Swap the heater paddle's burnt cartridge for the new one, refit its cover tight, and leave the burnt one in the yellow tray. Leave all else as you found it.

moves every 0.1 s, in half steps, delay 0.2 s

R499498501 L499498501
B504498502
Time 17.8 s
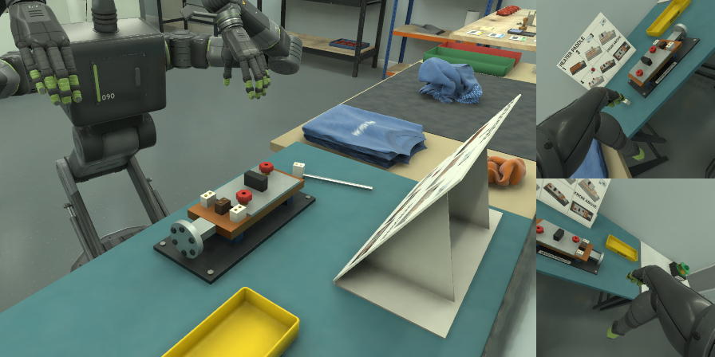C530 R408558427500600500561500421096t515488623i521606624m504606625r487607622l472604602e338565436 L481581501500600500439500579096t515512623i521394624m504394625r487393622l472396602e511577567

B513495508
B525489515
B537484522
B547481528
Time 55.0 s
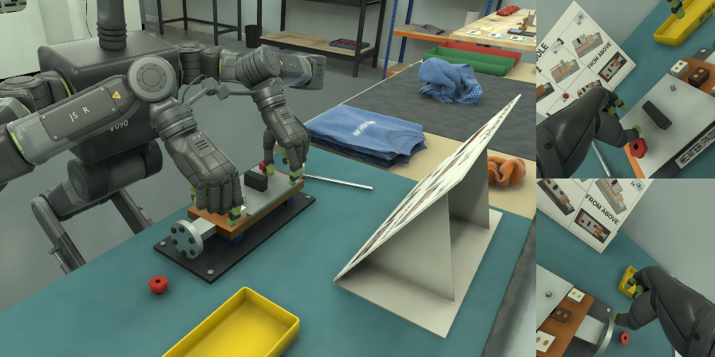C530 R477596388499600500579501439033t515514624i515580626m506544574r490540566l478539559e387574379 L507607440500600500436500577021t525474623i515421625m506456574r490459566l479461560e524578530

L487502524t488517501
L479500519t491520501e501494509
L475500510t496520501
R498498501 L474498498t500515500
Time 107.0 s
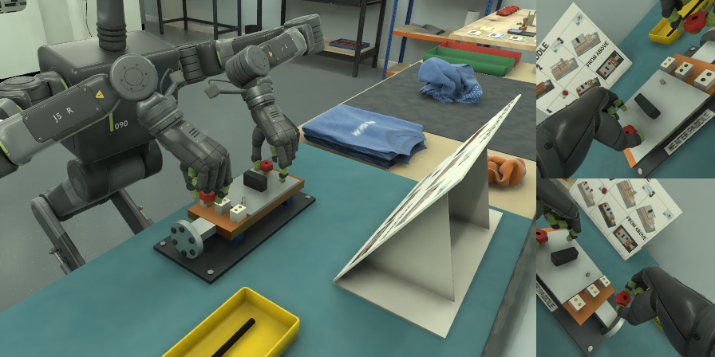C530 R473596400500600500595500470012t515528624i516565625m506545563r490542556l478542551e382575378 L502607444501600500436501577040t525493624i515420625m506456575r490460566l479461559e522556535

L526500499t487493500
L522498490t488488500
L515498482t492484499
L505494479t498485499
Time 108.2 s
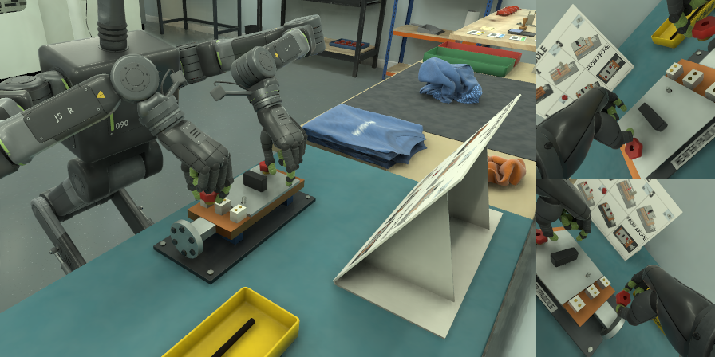C530 R473596400500600500595500470012t516528624i516565625m506545563r490542556l478542551e381575378 L503607439501600499437501577020t517473623i515420625m506456575r490460566l479461559e521555531

L489504527t501516502
L499504527t496517501
L510502525t493513500
L518502522t492510500
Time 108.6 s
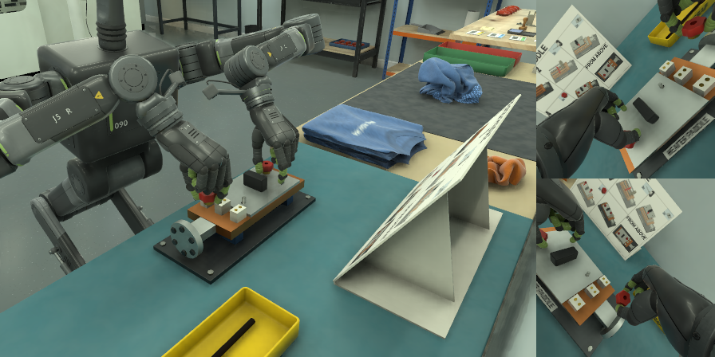C530 R473596400500600500595500470012t516528624i516565625m506545563r490543556l478542551e381575378 L501607443501600499436501577034t525488625i515420625m506456575r490460566l479461559e521555533

L521502517t490505500
L517500510t489499500
Lt489493499
Lt491490499
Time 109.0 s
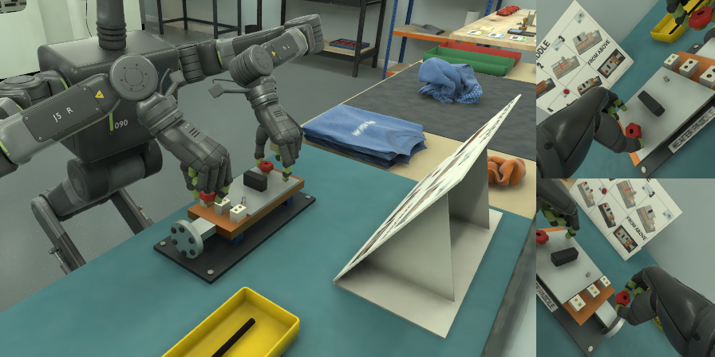C530 R473596401500600500595500470012t516528624i516565625m506545563r490543556l478542551e381575378 L503608445501600500436501577045t518498624i515420625m506456575r490460566l479461559e522556536

Lt494489499
Lt498488500
Lt500488500
Lt502488500
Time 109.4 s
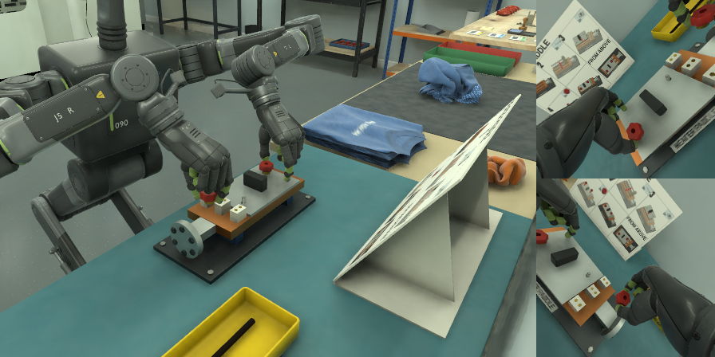C530 R473596401500600500595500470012t516528624i516565625m506545563r490543556l478542551e381575378 L504608445501600500437501577039t509492624i515420625m506456575r490460566l479461559e522557537

L503498500t504488500
L510498498t506488500
L517498493t507489500
L517498486t508489500
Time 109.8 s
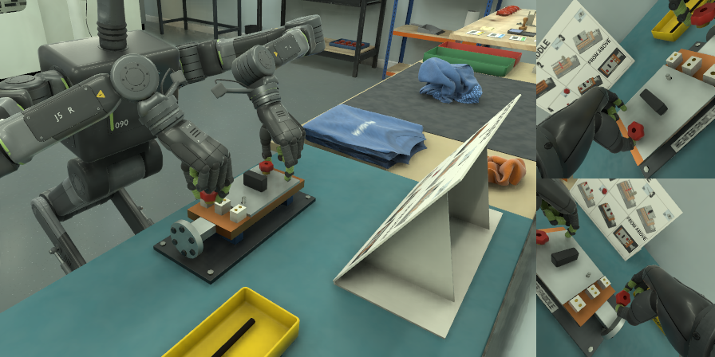C530 R473596401500600500595500470012t516528624i516565625m506545563r490543556l478542551e381575378 L505608445501600500437501577034t509487624i515420625m506456575r490460566l479461559e522557537

L511498480t508491500
L500496476t508494500
L490498478t507498500
L482498481t507501500
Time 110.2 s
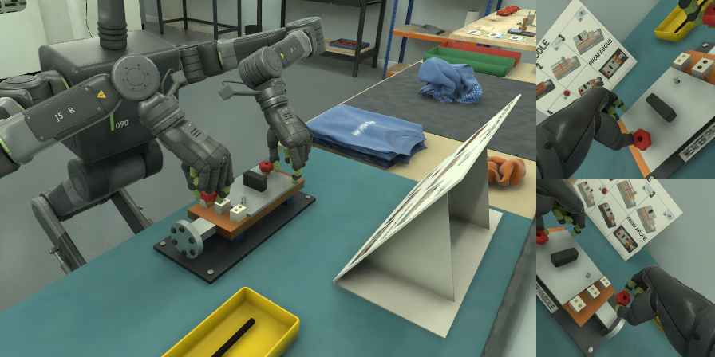C530 R473596401500600500595500470012t516528624i516565625m506545563r490543556l478542551e381575378 L508608441501600500437501577024t513477624i515420625m506456575r490460566l479461559e522557535

L478498486t506505501
L475498493t505507501e493490480
L477498502t503509501
L478498510t502510501
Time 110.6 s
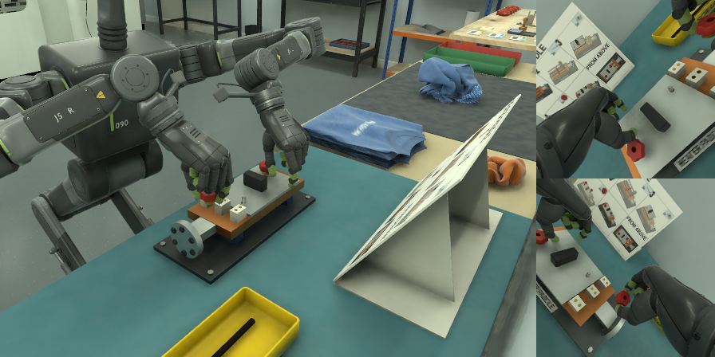C530 R473596400500600500595500470012t516528624i516565625m506545563r490543556l478542551e381575378 L505608438501600500437501577024t518477624i515420625m506456575r490460566l479461559e521556530

L481500518t500511501
L487500524t497512501
L497502527t495511500
L504502527t492509500
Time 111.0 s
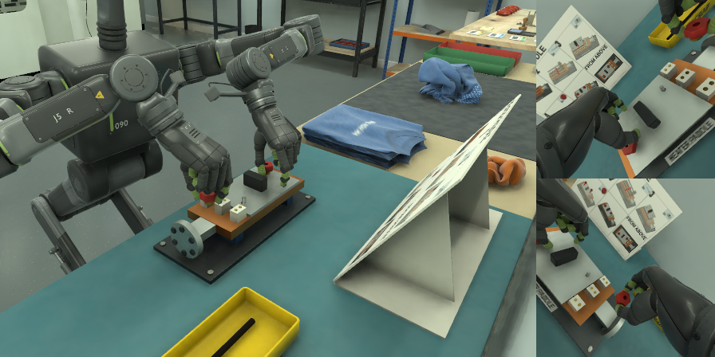C530 R473596400500600500595500470012t516528624i516565625m506545563r490543556l478542551e381575378 L501607440501600500436501577030t523483625i515420625m506456575r490460566l479461559e521556531

L511502526t490507499
L518500522
L525500514t487500499
L525500504t489494499
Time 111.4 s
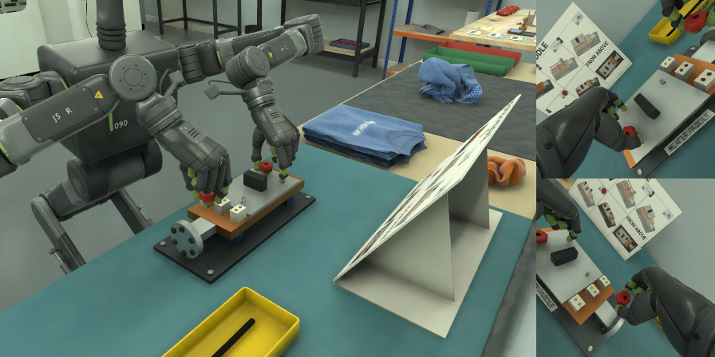C530 R473596400500600500595500470012t516528624i516565625m506545563r490543556l478542551e381575378 L502608444501600500436501577043t520496624i515420625m506456575r490460566l479461559e522556535

L524500496t491490499
L519498489t495488500
L511496485t500488500
L502496482t503489501
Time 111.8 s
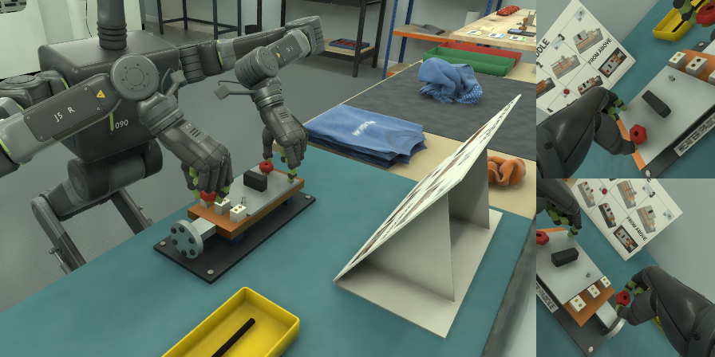C530 R473596401500600500595500470012t516528624i516565625m506545563r490543556l478542551e382575378 L507608444501600500436500577040t507493623i515420625m506456575r490460566l479461559e522557536

L493498480500500500500t505490500
L487498482t507493501
L481498487t509495501
L475498493t510500501e495492482
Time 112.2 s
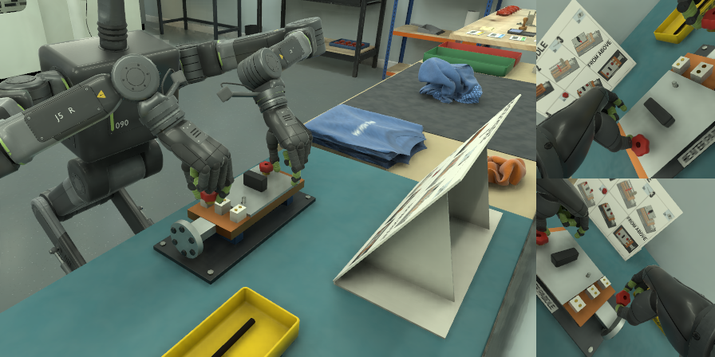C530 R473596401500600500595500470012t516528624i516565625m506545563r490543556l478542551e382575378 L507608440501600500437500577028t507481623i515420625m506456575r490460566l479461559e522557533

L473498499t510504501e496488491
L474500511t509508501
L477500519t506511501
L484500523t502513501
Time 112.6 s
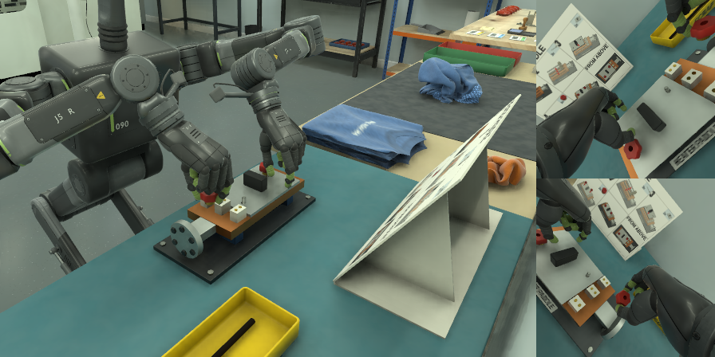C530 R473597400500600500595500470012t516528624i516565625m506545563r490543556l478542551e382576378 L503607438500600500437501577022t517475623i515420625m506456575r490460566l479461559e521556530

L494500526t498514501
L505502528t495513501
L513502525t493510500
L519502521t491507500
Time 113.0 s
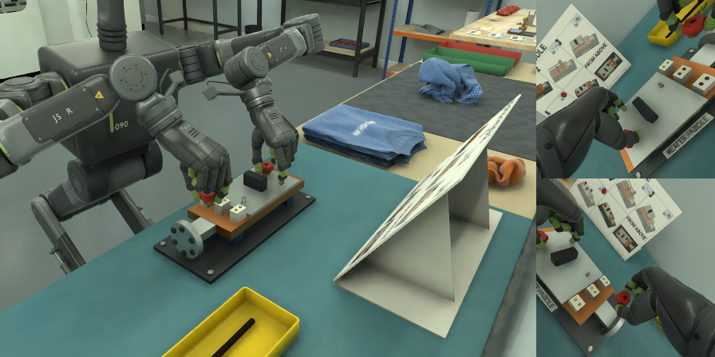C530 R473596400500600500595500470012t516528624i516565625m506545563r490543556l478542551e381576378 L501607442500600500436501577033t524487625i515420625m506456575r490460566l479461559e521556533

L524502513t490502499
L525500504t488496499
L524500496t489491500
L522498490t491487500
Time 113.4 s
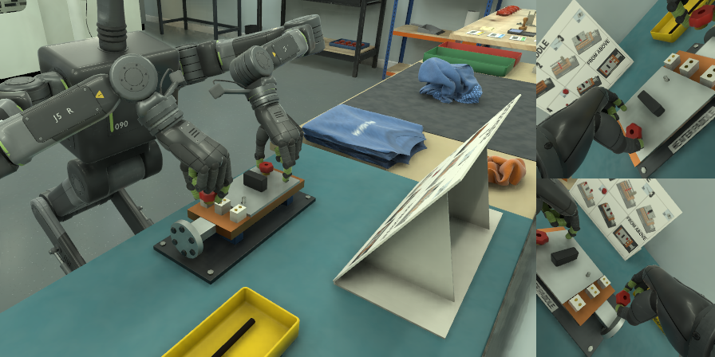C530 R473596401500600500595500470012t516528624i516565625m506545563r490543556l478542551e382576378 L504608445500600500437500577046t519499624i515420625m506456575r490460566l479461559e522557536

L516498481t496485500
L508498477t501482500
L507496475t505480500
L511494478t510481500
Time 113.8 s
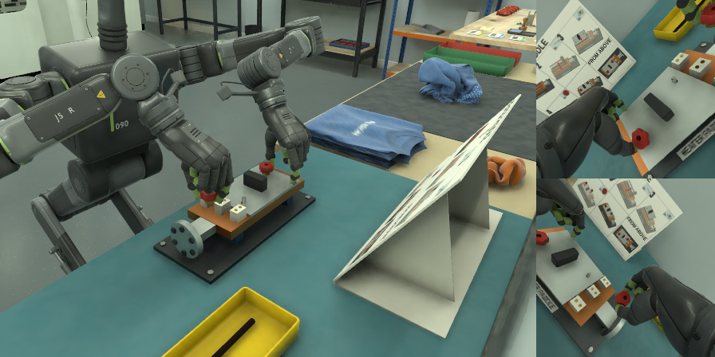C530 R473596401500600500595500470012t516528624i516565625m506545563r490543556l478542551e382576378 L507608442500600500437500577043t504496623i515420625m506456575r490460566l479461559e522557534

L510496498t508491500
L504494541t504501501e503494539
L488494570t501507501
L450494557t500508501
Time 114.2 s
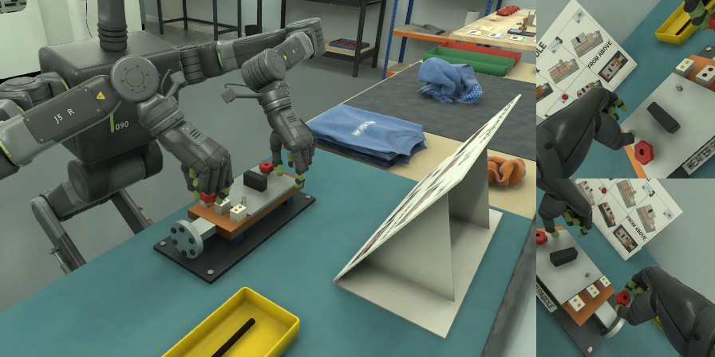C530 R473596400500600500595500470012t516528624i516565625m506545563r490543556l478542551e382575378 L509607444501600500437500577026t515479624i515420625m506456575r490460566l479461559e522557536

L426500527
L445500505
L479500498
hold
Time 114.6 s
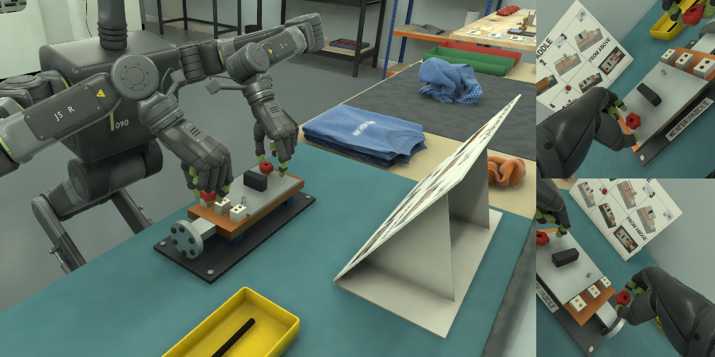C530 R473596400500600500595500470012t516528624i516565625m506545563r490543556l478542551e381575378 L498608449501600500436501577032t515485624i515420625m506456575r490460566l479461559e522556538

L500498503
hold
hold
L497500500500502500500t500495500i500504500
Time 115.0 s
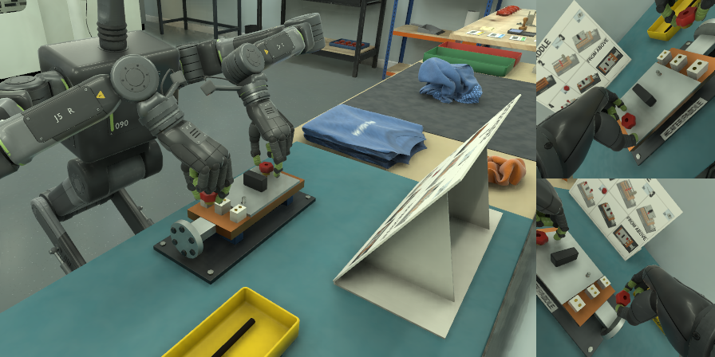C530 R473596401500600500595500470012t516528624i516565625m506545563r490543556l478542551e381575378 L498608449501600500436500577032t515486624i515420625m506456575r490460566l479461559e522556538

L497500500500504500500t500489500i500510500
L497500500t500487500i500512500
Lt500488500i500512500
Li500509500
L500498503500504500500t501496499i501505499m500500499
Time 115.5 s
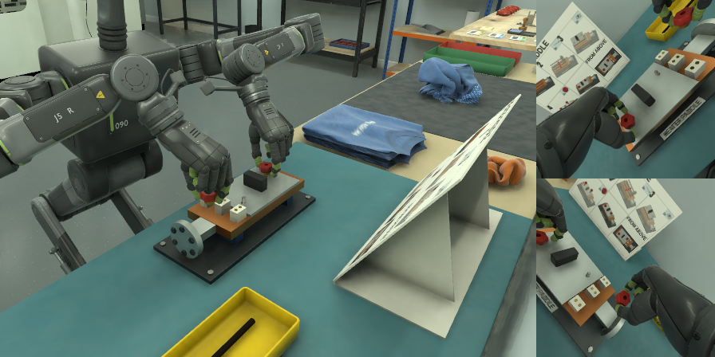C530 R473596401500600500595500470012t516528624i516565625m506545563r490543556l478542551e381575378 L498608449501600500438500578017t515475625i515430625m506456575r490460566l479461559e522556537

L498498501500526500500t501488496i502512496m500500497r500500497l500500498
L498498501500548500500t502480493i504520493
L500498503498560501500t501479493i503520493m500500497r500500497l501500497e506518544
L497498502498562501500t499477493i504522493m500500497r500500497
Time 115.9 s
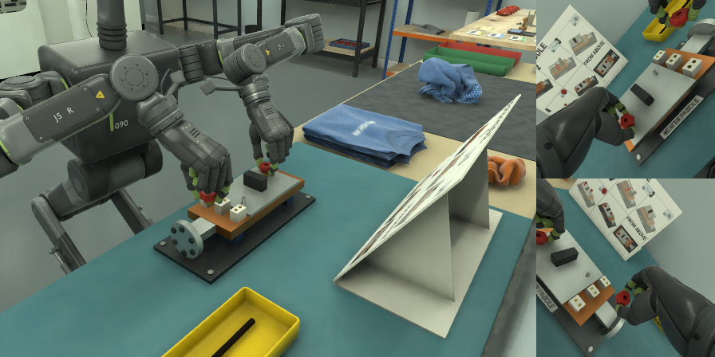C530 R473596401500600500595500470012t516528624i516565625m506545563r490543556l478542551e381575378 L498608449501600500452500588012t517472624i515434625m507456572r490460564l479461558e523558541

L496498501500562500500t497478493i504522492m500500497l501499498
L496498501500562500500m500500497r500500497l500500498
L496498501498548501500t495479493i504523492m500500497r500500497l500500498
L496498501498532501500
